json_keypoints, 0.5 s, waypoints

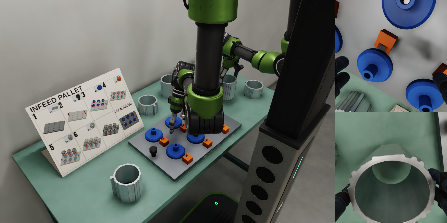R 315 -339 126, 1 0 -100, 24 97 0, 88, tips 0 -52 145, 12 53 147, -12 53 147. L 324 39 98, 17 -17 -97, -32 92 -21, 111, tips 0 65 146, 12 -63 146, -12 -63 147. Base. Camera -265 731 864, 53 -57 -62, -73 -68 0
{"right": {"points": [314.1, -339.6, 245.6, 302.5, -391.6, 125.4, 327.9, -286.9, 125.9], "thumb": [0.0, -51.9, 145.3], "index": [11.5, 53.0, 146.7], "middle": [-11.5, 53.0, 146.8]}, "left": {"points": [304.2, 59.2, 214.4, 302.9, 99.6, 83.7, 345.3, -21.3, 111.8], "thumb": [0.0, 65.0, 145.6], "index": [11.5, -63.1, 146.5], "middle": [-11.5, -63.4, 147.1]}, "base": [0.0, 0.0, 0.000]}

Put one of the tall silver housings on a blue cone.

{"right": {"points": [281.1, -269.7, 278.0, 290.4, -287.6, 150.9, 371.6, -259.5, 187.1], "thumb": [0.0, -26.2, 143.6], "index": [11.5, 31.1, 145.8], "middle": [-11.5, 31.0, 145.8]}, "left": {"points": [304.2, 157.5, 232.2, 284.3, 155.6, 96.3, 408.0, 137.7, 144.3], "thumb": [0.0, 66.1, 145.4], "index": [11.5, -64.4, 146.2], "middle": [-11.5, -64.7, 146.9]}, "base": [0.0, 0.1, 0.000]}
